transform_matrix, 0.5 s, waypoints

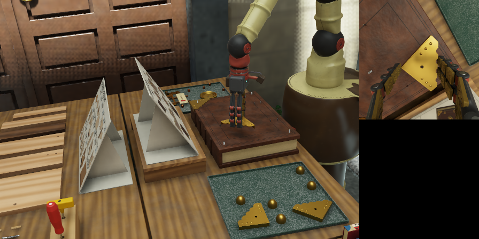R 546 113 1016, 1 1 -100, 73 68 1, 79. Base. Camera 1263 1250 1720, -34 -82 -46, -91 42 -7
matrix: -0.681 0.733 0.009 0.546 0.733 0.680 0.005 0.113 -0.002 0.010 -1.000 1.016; gripper: 0.079
base: 0.000 0.000 0.000

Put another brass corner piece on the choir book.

matrix: -0.585 0.811 -0.001 0.417 0.811 0.585 -0.002 -0.048 -0.001 -0.002 -1.000 1.014; gripper: 0.073
